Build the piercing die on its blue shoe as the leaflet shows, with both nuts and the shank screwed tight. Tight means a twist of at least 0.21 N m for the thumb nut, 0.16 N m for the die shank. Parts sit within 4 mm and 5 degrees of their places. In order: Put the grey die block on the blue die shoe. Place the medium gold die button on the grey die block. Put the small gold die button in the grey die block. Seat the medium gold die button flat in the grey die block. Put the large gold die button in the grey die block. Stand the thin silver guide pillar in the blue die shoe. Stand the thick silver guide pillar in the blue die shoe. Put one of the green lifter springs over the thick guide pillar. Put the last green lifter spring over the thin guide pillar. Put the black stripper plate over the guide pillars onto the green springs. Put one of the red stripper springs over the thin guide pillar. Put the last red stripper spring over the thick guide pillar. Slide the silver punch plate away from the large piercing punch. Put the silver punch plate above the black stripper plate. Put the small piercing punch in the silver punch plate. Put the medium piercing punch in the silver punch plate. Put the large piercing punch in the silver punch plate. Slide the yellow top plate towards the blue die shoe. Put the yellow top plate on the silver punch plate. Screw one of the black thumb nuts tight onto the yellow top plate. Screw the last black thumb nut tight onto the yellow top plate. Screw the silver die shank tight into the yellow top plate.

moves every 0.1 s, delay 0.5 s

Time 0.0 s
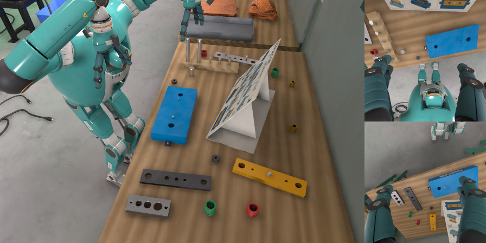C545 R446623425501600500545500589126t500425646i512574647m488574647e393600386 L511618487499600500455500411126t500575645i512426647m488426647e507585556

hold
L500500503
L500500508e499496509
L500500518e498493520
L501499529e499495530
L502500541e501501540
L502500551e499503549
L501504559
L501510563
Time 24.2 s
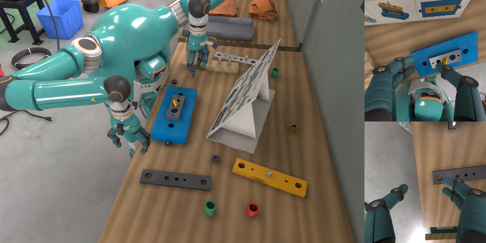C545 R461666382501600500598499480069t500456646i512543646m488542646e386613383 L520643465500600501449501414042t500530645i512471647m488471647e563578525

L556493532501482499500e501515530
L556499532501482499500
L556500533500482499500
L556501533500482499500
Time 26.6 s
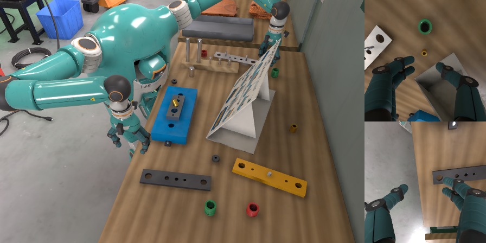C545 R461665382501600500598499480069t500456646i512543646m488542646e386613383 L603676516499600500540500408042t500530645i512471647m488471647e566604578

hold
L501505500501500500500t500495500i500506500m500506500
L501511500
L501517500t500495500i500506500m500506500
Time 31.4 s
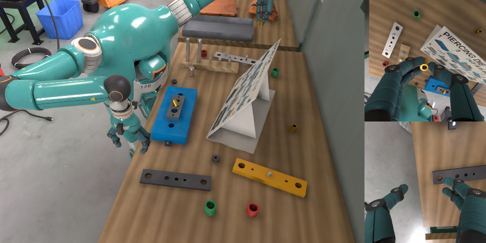C545 R461665382501600500598499480069t500456646i512543646m488542646e386613383 L581615503501600501507501400007t500514646i512491646m488488647e565591568

L445535469499523501500e500489468
L444541469500523501500e501491460
L444546469500524501500e500493452
L445547469499524501500e496495444
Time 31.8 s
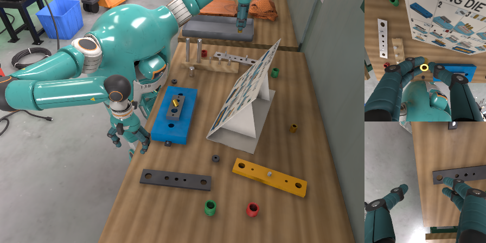C545 R461665382501600500598499480069t500456646i512543646m488542646e386613383 L554619489501600502468502405007t500514646i512491646m488488647e565584557

L445547469499523501500e493499438
L446547470500522501500e489504433
L452547474500520501500e485508436
L459545478499517501500e484512444
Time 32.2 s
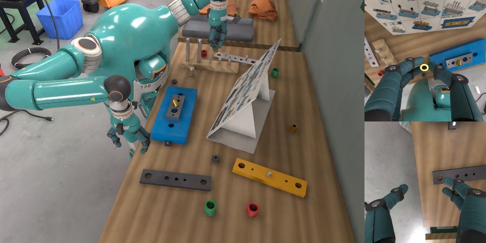C545 R461665382501600500598499480069t500456646i512543646m488542646e386613383 L533633477502600502441503419007t500514646i512491646m488488647e565580545

L469540483499513502500e486516455
L478534487499510502500e489515467
L487523492499506501500e494511480
L494514496
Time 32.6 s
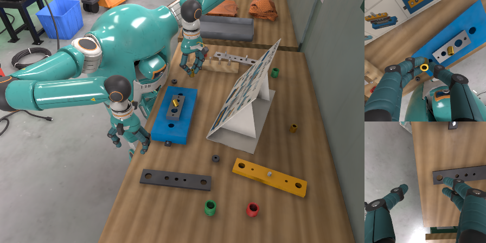C545 R461665382501600500598499480069t500456646i512543646m488542646e386613383 L507655464503600502416503446007t500514646i512491646m488488647e559580511

L497506498
hold
L500500500
hold
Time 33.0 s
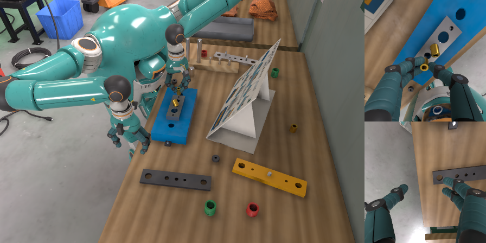C545 R461666382501600500598499480069t500456646i512543646m488542646e386613383 L497670458502600501408502460007t500514646i512491646m488488647e554585496

L501501500500501500500
L501503500
L501506500
L501509500
L501511500501500500500
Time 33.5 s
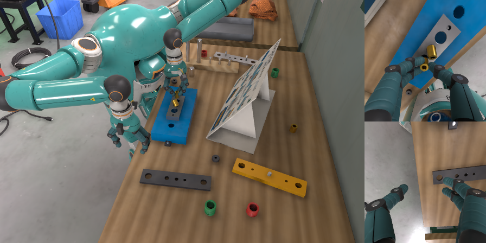C545 R461665382501600500598499480069t500456646i512543646m488542646e386613383 L496671458501600501408501460007t500514646i512491646m488488647e554586495

L500512500
L500511500t500491496i500504499
L500509500
L500508499
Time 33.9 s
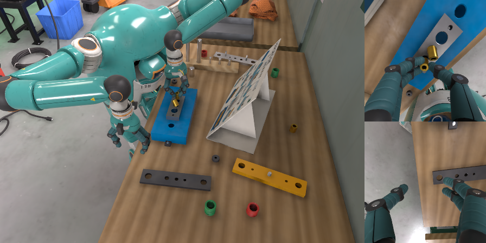C545 R461665382501600500598499480069t500456646i512543646m488542646e386613383 L497674457501600501408502461007t500514646i512491646m488488647e554588494

hold
L501505499
Lt500493498
Lt500492497i500506498
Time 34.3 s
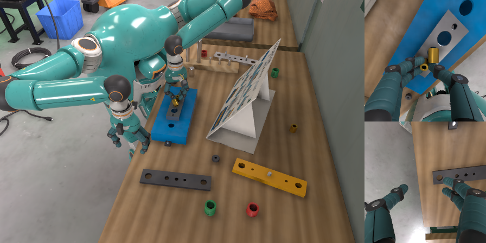C545 R461665382501600500598499480069t500456646i512543646m488542646e386613383 L497678458501600502408502461007t500513645i512490646m488488647e554590492

Lt500494498i500504498m500508497
Lt500498499i500501500m500503499
Lt500501500i500499500m500499500
Lt500502500i500497500m500497500
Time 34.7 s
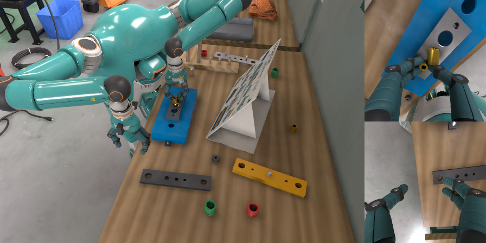C545 R461665382501600500598499480069t500456646i512543646m488542646e386613383 L496679458501600502408502461007t500513645i512490647m488487647e554591492

Lt500503500i500496500m500496500
Lt500504500i500495500m500495500
Lt500508500i500490500m500492500
Lt500509500i500493500m500493499
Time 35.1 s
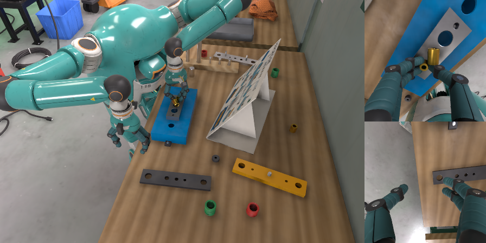C545 R461665382501600500598499480069t500456646i512543646m488542646e386613383 L496679458501600502408502461009t500514645i512490647m488487647e554591492

Lt500508500m500494499
Lt500506500m500499499
Lm500501500
hold
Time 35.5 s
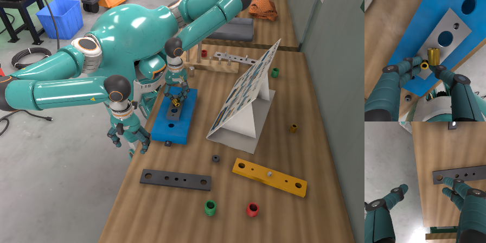C545 R461665382501600500598499480069t500456646i512543646m488542646e386613383 L497679458501600502408502461018t500518645i512484647m488482647e554591492

Lt500500501
Lm500501500
Lt500498501
hold
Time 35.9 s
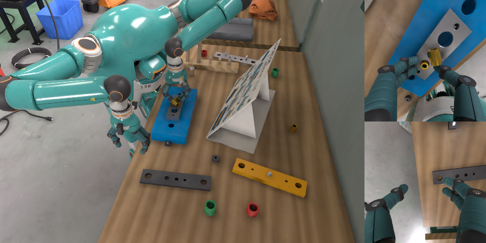C545 R461665382501600500598499480069t500456646i512543646m488542646e386613383 L497679457501600502408502461030t500526645i512480647m488477646e554591492

L500499500t500498500
L501497500t500498500
L500495500t500497499
L500494500
L500492500
L500490500
L500488500t500499500
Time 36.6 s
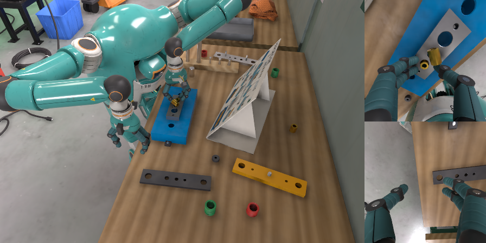C545 R461665382501600500598499480069t500456646i512543646m488542646e386613383 L497679458501600502408502461028t500525646i512479647m488479646e554591492

L500487500e498491505
L500487500e499491506
L500488500e499493505
L500491500
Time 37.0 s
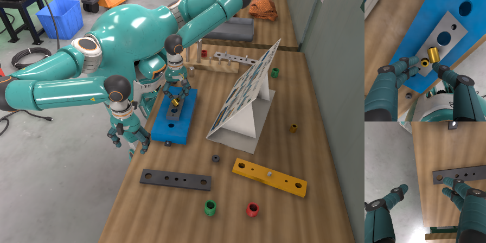C545 R461665382501600500598499480069t500456646i512543646m488542646e386613383 L497675458501600502408502461026t500522645i512479647m488479646e555589493

L500492499
L500497500
L500499500
hold
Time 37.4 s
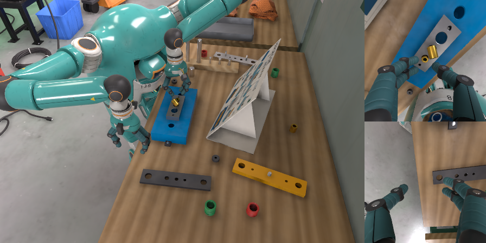C545 R461666382501600500598499480069t500456646i512543646m488542646e386613383 L497670458501600502408502461025t500522645i512479647m488479646e554586495

hold
L500500500500503500500t500509500i500491500m500492500
L500500499500508500500t500511500i500489500m500490500
L499500497500516500500
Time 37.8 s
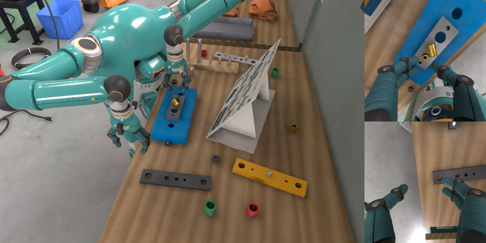C545 R461665382501600500598499480069t500456646i512543646m488542646e386613383 L497668457501600502408502461025t500522645i512479647m488479646e554585496

L499500495500523501500
L498500494500531501500
L498500494500538500500m500499500e501509494
L498500493500542500500e501509494
L499500492500543500500e501511493
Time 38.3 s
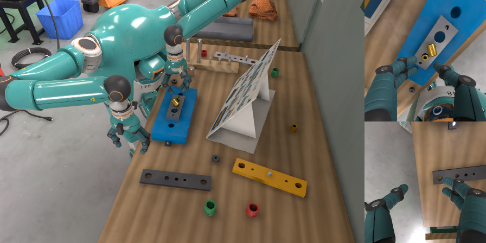C545 R461665382501600500598499480069t500456646i512543646m488542646e386613383 L497668457501600502406502466037t500528645i512474647m488474647e554585496

L499501493501540500500e502511494
L499501494501534500500e500509494
L499505495500526500500e500510494
L499508496500519500500e500508495
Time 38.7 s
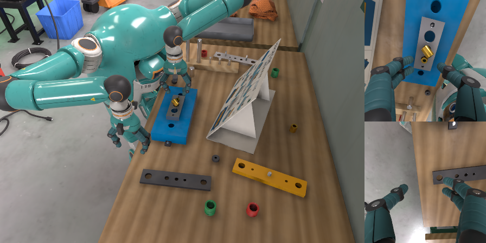C545 R461665382501600500598499480069t500456646i512543646m488542646e386613383 L496668455501600501402501518047t500533645i512469647m488469646e555590493

L499514498500511500500
L500519499500505500500
L500517500
L500511500
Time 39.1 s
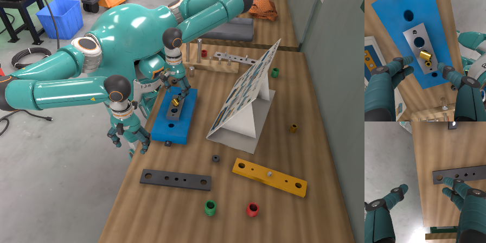C545 R461666382501600500598499480069t500456646i512543646m488542646e386613383 L496668452501600501423500563047t500533645i512469647m488469646e556594491

L500505501
hold
hold
hold
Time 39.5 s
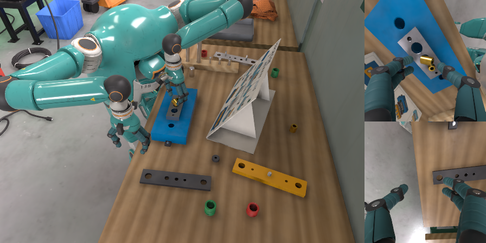C545 R461665382501600500598499480069t500456646i512543646m488542646e386613383 L495675451501600501437500577047t500533645i512469647m488469646e556599488

L502500497
L504501495
L505502496
L504502496
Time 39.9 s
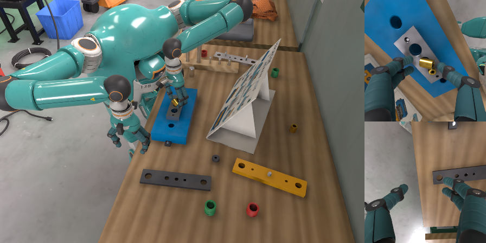C545 R461665382501600500598499480069t500456646i512543646m488542646e386613383 L495677451501600501437500577047t500533645i512469647m488469646e556600488

L503501497
L502500498
hold
L501499499t500499500
L501498498
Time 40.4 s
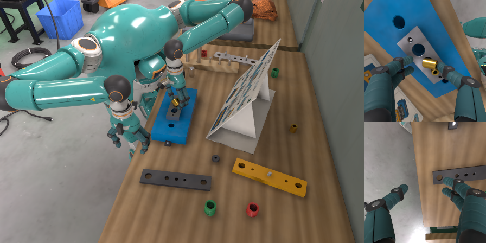C545 R461665382501600500598499480069t500456646i512543646m488542646e386613383 L497677449501600501436500577047t500533645i512469647m488469646e557601488

L501497498t500498500
L502497498
L502498498
Lt500498500
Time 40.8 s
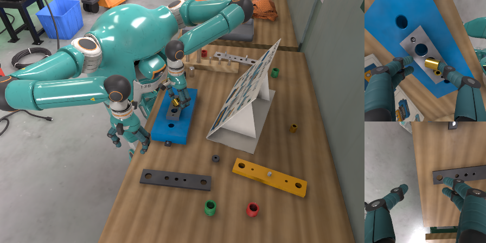C545 R461665382501600500598499480069t500456646i512543646m488542646e386613383 L497677449501600501436500577048t500534645i512469647m488469646e557601488

hold
Lt500497500
hold
L500500499
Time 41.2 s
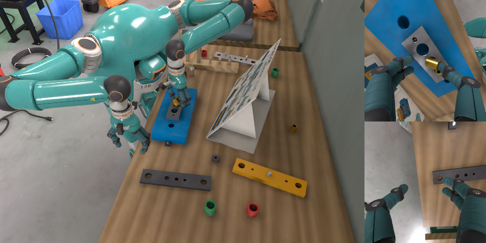C545 R461665382501600500598499480069t500456646i512543646m488542646e386613383 L498676448501600501436500577047t500533645i512469647m488469646e557601489

L501499498
L502498498
L503497497
L503497496t500497500
L503498496
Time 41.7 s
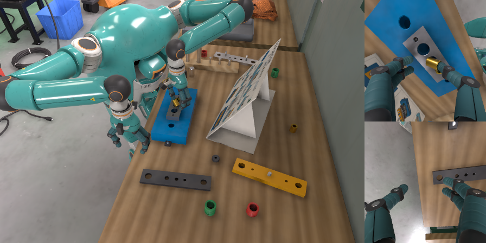C545 R461665382501600500598499480069t500456646i512543646m488542646e386613383 L498676448501600501436500577047t500533646i512469647m488469646e557601489

L504498495
L505498494
L505499494
L505501494t500495499
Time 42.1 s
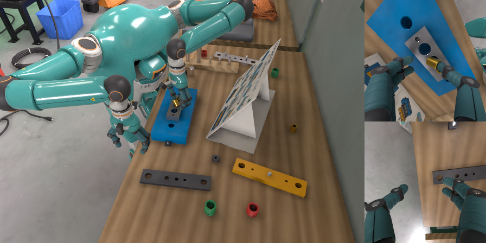C545 R461665382501600500598499480069t500456646i512543646m488542646e386613383 L499675447501600501436500577047t500533646i512469647m488469646e557600489

L505502494
L505502494
L504503495t500495499
L502504497
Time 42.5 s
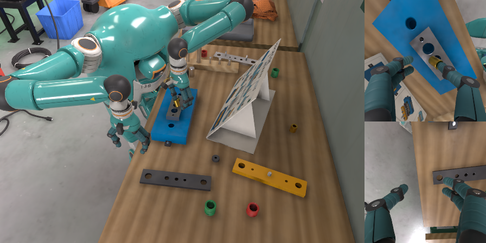C545 R461665382501600500598499480069t500456646i512543646m488542646e386613383 L500673445501600501437499577048t500534646i512469647m488469646e557600489

L501504499t500496500
Lt500497500
hold
Lt500498500
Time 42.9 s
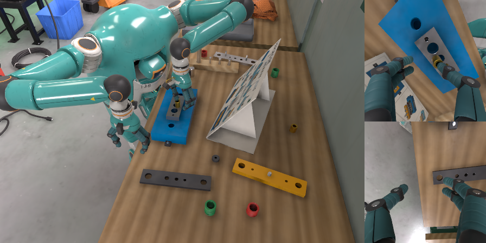C545 R461665382501600500598499480069t500456646i512543646m488542646e386613383 L502672443500600501436499577046t500532645i512469647m488469646e558600489

L501502500
L501499500t500499501
L501495500
L499492501t500501501
L497493504t500502500
L494495508500500501500t500502500e499493503
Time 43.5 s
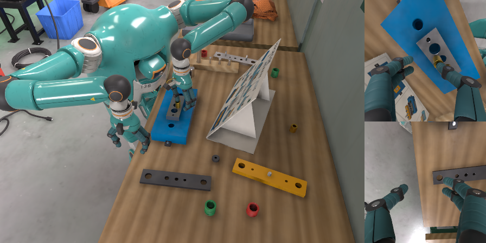C545 R461665382501600500598499480069t500456646i512543646m488542646e386613383 L502673442500600501436499577045t500531645i512469647m488469646e558601489

L491497511
L490499512
L492501510
L495500507
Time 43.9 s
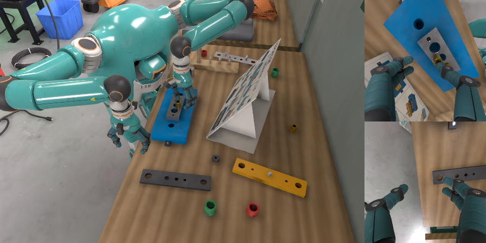C545 R461665382501600500598499480069t500456646i512543646m488542646e386613383 L502670443501600501436500577045t500530646i512469647m488469646e557599490

L497500504
hold
hold
hold
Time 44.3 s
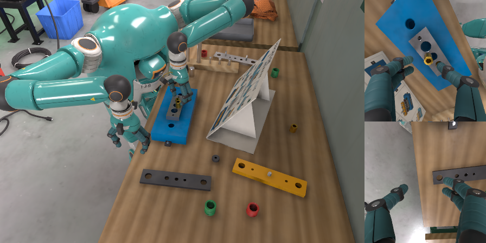C545 R461665382501600500598499480069t500456646i512543646m488542646e386613383 L498669448500600501436499577046t500532646i512469647m488469646e557597491

L500503500t500494500i500506500m500505500
L500507499
L500511499500500501500
L500513500t500494500i500506500m500505500
L500512501t500494500i500506500m500505500
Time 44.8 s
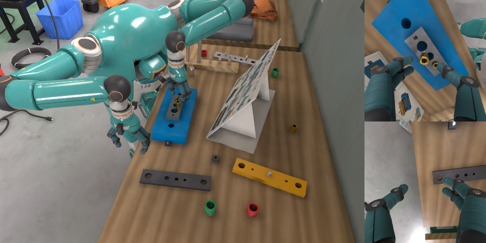C545 R461665382501600500598499480069t500456646i512543646m488542646e386613383 L498669449500600501436499577046t500532646i512469647m488469646e557597491

L499509500t500494500i500506500
L499505500t500494500i500506500m500505500
Lt500494500i500506500m500505500
Lt500494500i500506500
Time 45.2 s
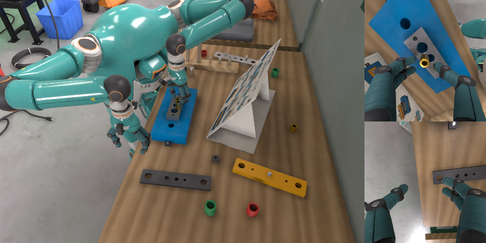C545 R461665382501600500598499480069t500456646i512543646m488542646e386613383 L498673448499600501436499577034t500526646i512475647m488474646e558599490

Lt500494500i500506500m500505500
Lt500497500i500506500m500505500
Lt500500499i500501499m500505500
Lt500496498i500503498m500501499
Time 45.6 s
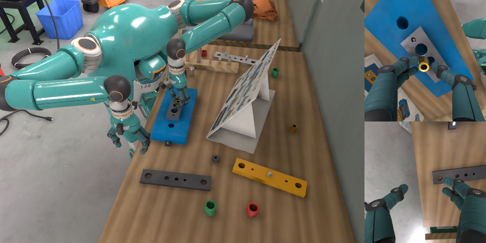C545 R461665382501600500598499480069t500456646i512543646m488542646e386613383 L497676448499600501436499577022t500519646i512481647m488479646e558601489

Lt500491497i500505498m500503499
Lt500489496i500506498m500503498
Lt500492497
Lm500505498
Lt500494498
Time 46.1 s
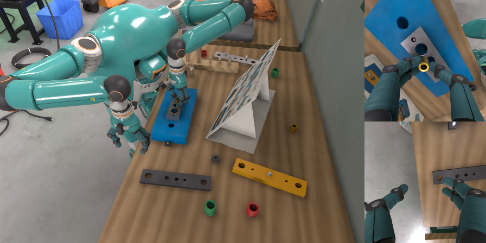C545 R461665382501600500598499480069t500456646i512543646m488542646e386613383 L497676448499600501436499577015t500516646i512485647m488484647e558601489

hold
hold
L500498500t500493497
L500496500
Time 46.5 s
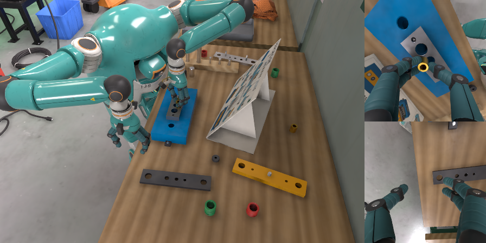C545 R461665382501600500598499480069t500456646i512543646m488542646e386613383 L497676449499600501436499577013t500514645i512485647m488482647e558601489

L498495502i500507497
L496496505m500506498
L495498506
L495499506t500492497i500507498
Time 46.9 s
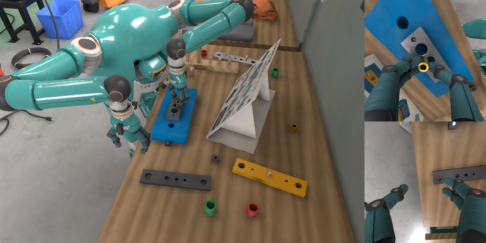C545 R461665382501600500598499480069t500456646i512543646m488542646e386613383 L497676449499600501436499577013t500514646i512485647m488483646e558601489

hold
hold
L500500500t500491497i500508498m500507498
hold
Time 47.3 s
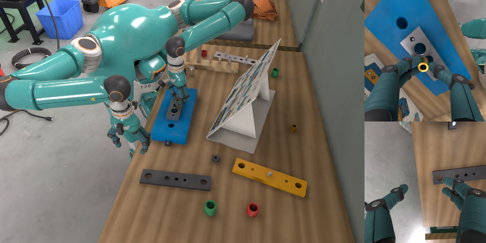C545 R461665382501600500598499480069t500456646i512543646m488542646e386613383 L497674450499600501436499577013t500514645i512485647m488483646e557600490

Li500508497
L499503501498500500500
L498506501497501499500
L499508501e499501498
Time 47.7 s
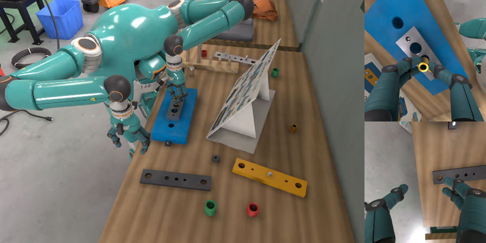C545 R461665382501600500598499480069t500456646i512543646m488542646e386613383 L495674451499600501436499577013t500514645i512485647m488483646e557599490

L499509500e499500498
L500509500
L500507500
L500504500
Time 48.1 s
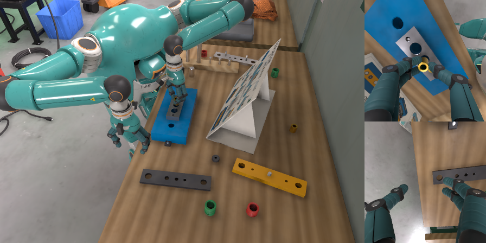C545 R461665382501600500598499480069t500456646i512543646m488542646e386613383 L495675451499600500436500577012t500514646i512486647m488483646e557600490

hold
hold
Lt500495498i500504499m500503499
L500499500t500501500i500501500m500501500
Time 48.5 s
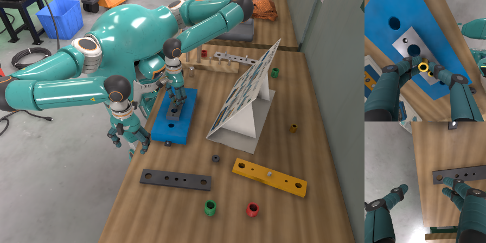C545 R461665382501600500598499480069t500456646i512543646m488542646e386613383 L495679451500600498437501578012t500514646i512486647m488483646e557601488

Lt500502500i500498500m500498500
L500499500t500503500i500497500m500497500
L500499500t500503500i500496500m500496500
Lt500509500i500492500m500492500
Lt500515500i500486500m500486500
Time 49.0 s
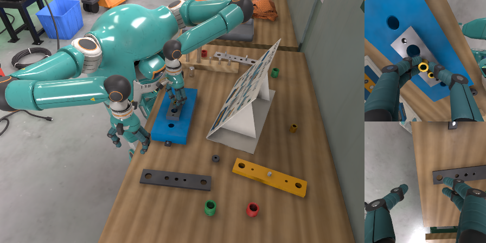C545 R461665382501600500598499480069t500456646i512543646m488542646e386613383 L495679451500600498437501578013t500514646i512485647m488483646e557601488

Li500488499m500490500
Lt500508499m500495500
hold
Li500499500
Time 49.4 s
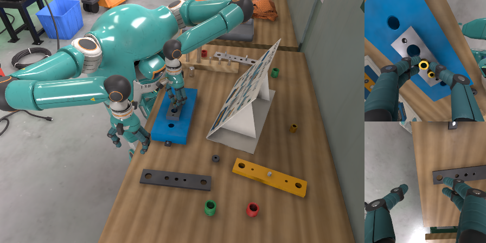C545 R461665382501600500598499480069t500456646i512543646m488542646e386613383 L495679451500600498437501578019t500517646i512483647m488480646e557601488

R500497500 L500497500
R500492500 L500492500
R500482500 L502483501500499500500
R500471500 L506472501500497500500
